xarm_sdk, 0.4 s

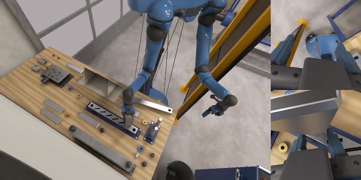R 342 -513 931, 53 -23 -81, -40 -92 0, 47. L 598 54 992, 0 0 -100, -33 -95 0, 94. Base. Camera 616 -702 1884, -43 33 -84, 48 87 9
right.set_servo_cartesian([341.5, -512.7, 931.1, 180.0, -35.6, -23.3])
right.set_gripper_position(425)
left.set_servo_cartesian([597.5, 54.3, 991.8, -179.9, -0.2, -19.0])
left.set_gripper_position(850)
base.move(0.0, 0.0, 0.0)

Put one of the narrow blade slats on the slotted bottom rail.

right.set_servo_cartesian([342.4, -513.0, 918.0, 180.0, -35.6, -23.2])
right.set_gripper_position(307)
left.set_servo_cartesian([597.6, 54.3, 991.9, -179.9, -0.2, -19.0])
base.move(0.0, 0.2, 0.0)
